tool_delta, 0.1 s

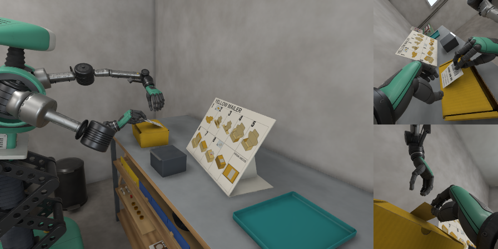R -220 318 1106, 88 27 38, 26 -96 8, 0, tips 15 41 123, 23 51 125, 5 53 124, -10 43 56, -22 42 50. L -180 277 1189, 10 98 -15, -57 18 80, 39, tips 15 -20 124, 21 -74 125, 4 -74 125, -13 -75 122, -27 -77 109. Base. Camera 1224, 1 29 96, 100 -4 0

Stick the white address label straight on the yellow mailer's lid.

R501499500503500500500t501513495i498491496m500494497r500500500l501499501 L500500500500500500501t500500500i500501500m499500501r500500500l500499500 B500500500
